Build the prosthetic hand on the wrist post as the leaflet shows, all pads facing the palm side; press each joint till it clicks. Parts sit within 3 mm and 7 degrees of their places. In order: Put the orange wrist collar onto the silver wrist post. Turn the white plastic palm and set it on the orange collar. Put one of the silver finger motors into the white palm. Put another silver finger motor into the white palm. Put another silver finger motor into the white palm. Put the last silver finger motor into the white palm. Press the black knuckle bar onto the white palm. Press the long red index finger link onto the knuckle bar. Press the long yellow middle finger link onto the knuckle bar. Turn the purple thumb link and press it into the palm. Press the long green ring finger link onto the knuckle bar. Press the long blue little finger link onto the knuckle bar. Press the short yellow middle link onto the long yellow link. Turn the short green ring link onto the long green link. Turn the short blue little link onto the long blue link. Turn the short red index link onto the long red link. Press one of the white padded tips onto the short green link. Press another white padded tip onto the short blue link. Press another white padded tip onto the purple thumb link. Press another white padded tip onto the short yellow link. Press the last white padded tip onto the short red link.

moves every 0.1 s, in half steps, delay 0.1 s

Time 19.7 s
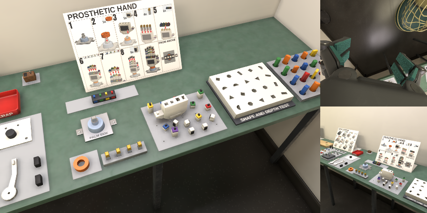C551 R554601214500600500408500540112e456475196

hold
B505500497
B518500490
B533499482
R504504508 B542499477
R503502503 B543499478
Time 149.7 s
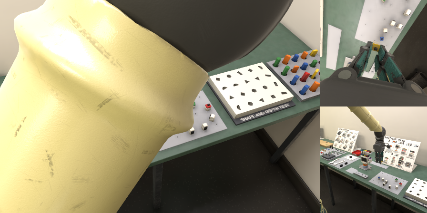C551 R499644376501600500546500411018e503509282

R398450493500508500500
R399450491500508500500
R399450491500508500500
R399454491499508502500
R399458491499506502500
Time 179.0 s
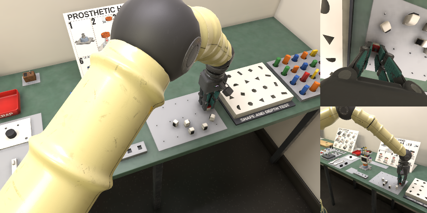C551 R553681397500600500405500467018e503549315

hold
R500496500
R498484499
R494468498
R476448496500502500500
R455436490500508500500
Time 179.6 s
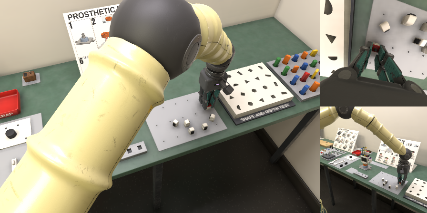C551 R552677397500600500405500468018e502544313

R423436483498522499500
R398440476498538499500
R388442474498552499500e394418498
R387442472498564499500e384424498
R386444474499568502500e380432497
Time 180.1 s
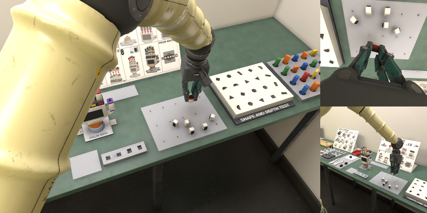C551 R529661392501600501400501499018e479523311

R386444474499570502500e377438492
R388444474497570501500e374446488
R386444474497570501500e369452485
R384444475499568502500e365458479
R384444475499568502500
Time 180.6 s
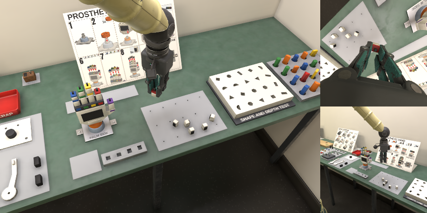C551 R499646385500600501420500559018e445508307

R386444474497566501500
R389444477497562501500
R399452478499546502500
R413460481499530502500
R435476485499516502500
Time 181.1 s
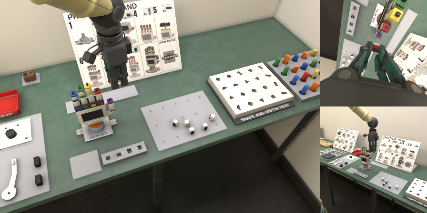C551 R470631378500600501459500591018e414502297

R455490490
R474504495
R490508498
R496506501
hold
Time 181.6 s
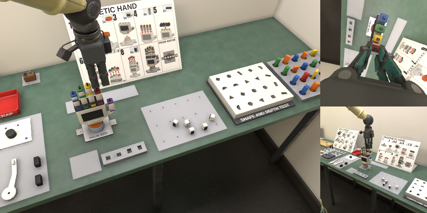C551 R462630377500600500463500593018e409501295

hold
R500500500
R503500499
hold
hold
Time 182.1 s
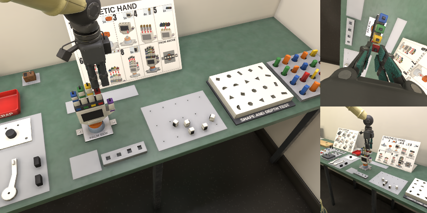C551 R462630377500600500463500593018e409501295

hold
R500504500
R503508499
R503510499
R500510500
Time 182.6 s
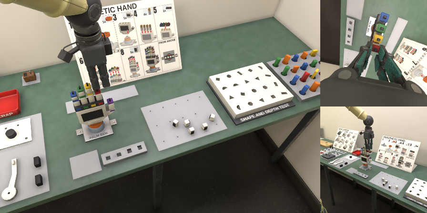C551 R463632376500600500463500593018e410501295

R500510500
R500508500
R500504500
hold
hold
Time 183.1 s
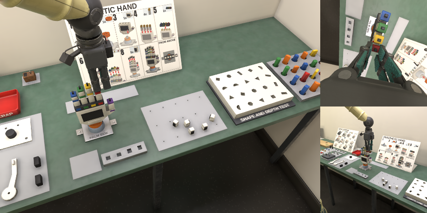C551 R463634377500600500463500593018e410502296

R498504499
R500510500
R500512500
R500510500
hold
hold
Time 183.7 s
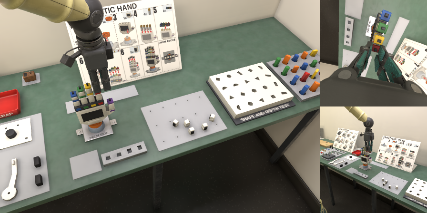C551 R463635377500600500463500593018e411503297

R498510499
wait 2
R501506498500500500514
R498504499500500500510
R498502499
R498494499
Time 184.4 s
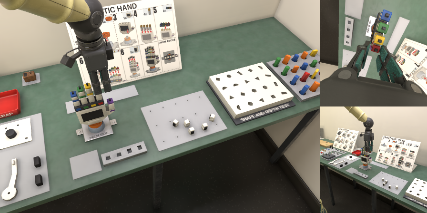C551 R463636377499600500463500593032e411503297

R500484500e487498495
R504472499e488494491
R516456502e501486485
R538446501e516484485
R563462504e539490499
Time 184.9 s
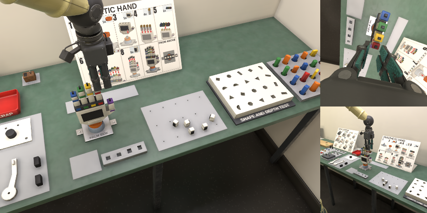C551 R465628377500600500463500593028e411500294

R583490507498496499500
R594518511498490499500
R598536510500484500503
R597544509503478499500
R593548506501474498500
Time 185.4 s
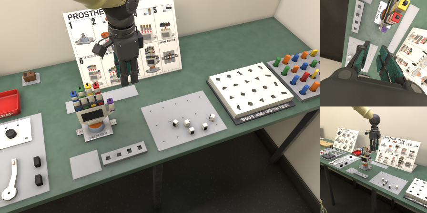C551 R488630379499600500455500589031e432502301

R593552506501470498500
R593552508500470500500
R593552508500470500500
R593552508501470498500e588538521
R591552507503470499500e586542521
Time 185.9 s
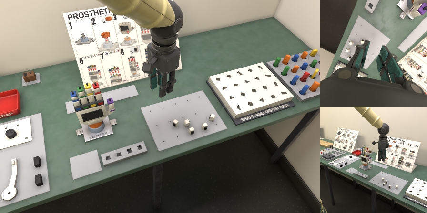C551 R514644381499600499433500574031e458511308

R590550509503468499500
R591552507501468498500
R591552507501470498500
R590554509502472501500
R588554509502474501500
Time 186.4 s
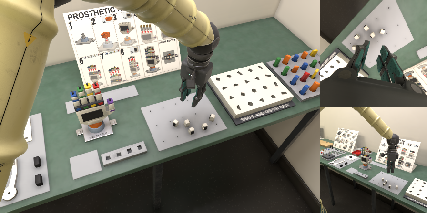C551 R539658383500600499415500552031e482525312

R578554507501480498500
R564550506501488498500
R543538505503494499500
R526526503
R512518502
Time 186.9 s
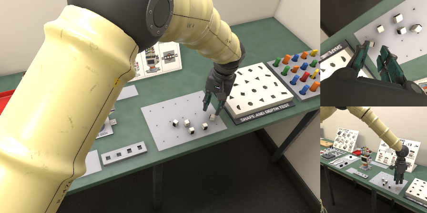C551 R556671384499600500409500541031e496538314

R504512501
hold
hold
R496498501
hold
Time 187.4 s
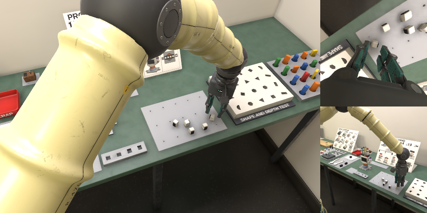C551 R558674385500600500409500541031e496539314

hold
hold
R501498498
R501498498
hold
hold
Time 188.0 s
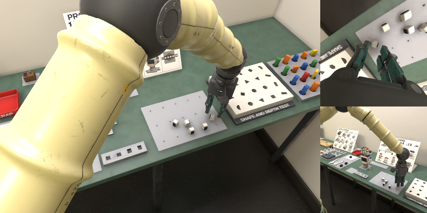C551 R558674385500600500409500541031e496539314

R499508497
R501518498
R501526498
R501528498
R501520498
R500510500
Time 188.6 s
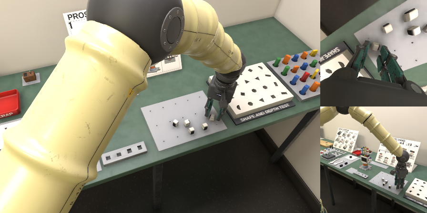C551 R558680384500600500409500541031e498543315

R498502499
hold
hold
R498498499500500500479
hold
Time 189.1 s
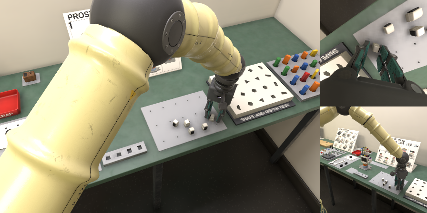C551 R558680384500600500409500541029e498543315

hold
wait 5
R497498501
hold
hold
hold
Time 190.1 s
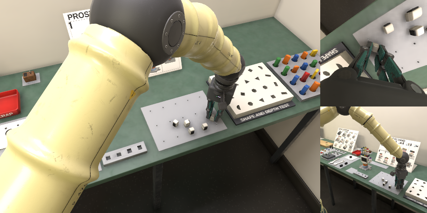C551 R558680385500600500409500541018e498543316

R496486499
R490468498
R470444495500498500500
R446428491500494500500
R423422489498480499500
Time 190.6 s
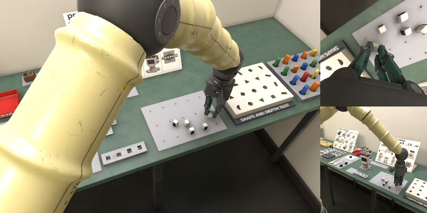C551 R552670384500600501408499539018e493534312

R407426487498464499500
R397434486498446499500e452422463
R393438485498430499500e463428457
R389442483497420501500e473434450
R388444485499416502500e482440449
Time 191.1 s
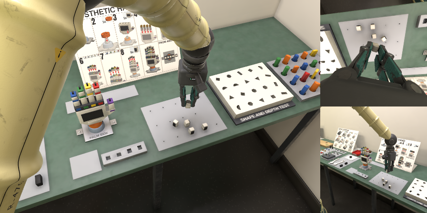C551 R525653380501600500401501487018e482514302

R386446486499414502500
R386446486497414501500
R387446484497414501500
R388446485499414502500
R390446486499414502500
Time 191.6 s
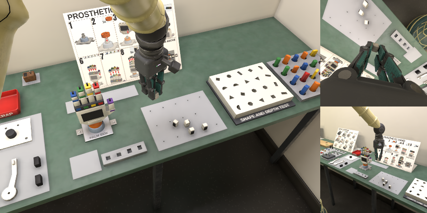C551 R495639377500600500440501420018e479500288

R390446486497414501500
R388448485497416501500
R388448485499418502500
R389450483499424502500
R389456483499434502500
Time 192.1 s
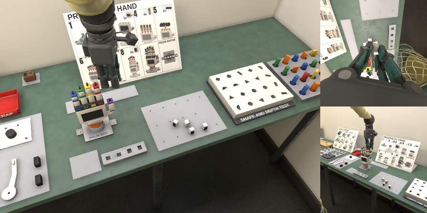C551 R466624372501600500512500401018e479494277

R398470488499452502500
R412486489499472502500
R439504493499488502500
R463516495499496502500
R484518498
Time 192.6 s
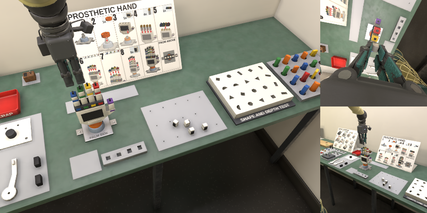C551 R446622370500600500536500407018e475492278

R492516499
R496508501500500500500
hold
hold
hold
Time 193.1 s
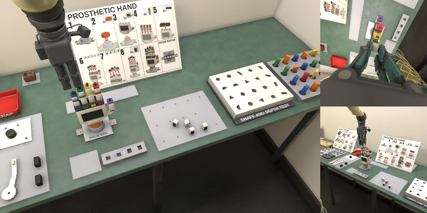C551 R445624370500600500537500407018e474493279

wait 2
R501502498
R501506498
R500508500
R500510500
R500510500
R500510500
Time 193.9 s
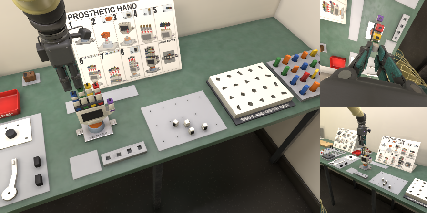C551 R445626370500600500536500407018e474493280

hold
hold
hold
R500508500
R500514500
R500516500
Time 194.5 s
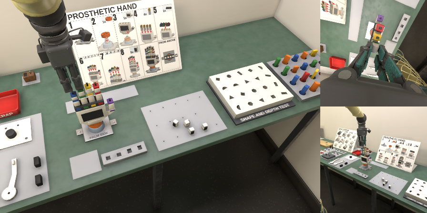C551 R445627370500600500536500407018e474494281

R500516500
R500512500
hold
R497512501
hold
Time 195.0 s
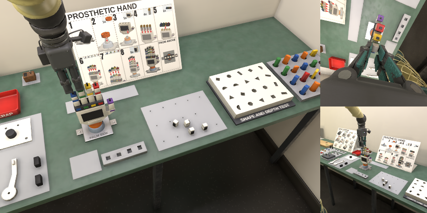C551 R445628370501600500536500407018e473494281

R500512500499500502515
R500508500499500502504
R499500502499500502506
hold
R499494497
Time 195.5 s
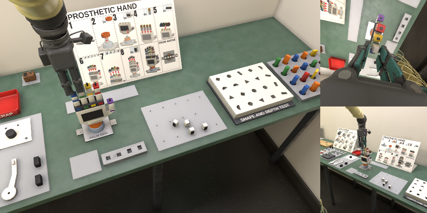C551 R445628370500600500536500407028e474494282

hold
R502498501
R502486501
R504470499
R519454500
